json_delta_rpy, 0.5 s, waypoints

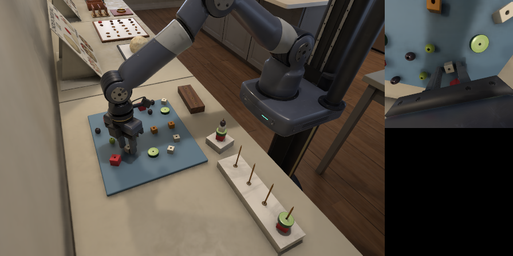R 649 -1 32, 0 0 -100, -54 84 0, 37. Base. Camera 714 554 590, -35 -66 -66, -90 43 5

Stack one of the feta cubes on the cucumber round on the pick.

{"arm": {"position": {"x": -0.8, "y": 2.3, "z": -3.8}}}
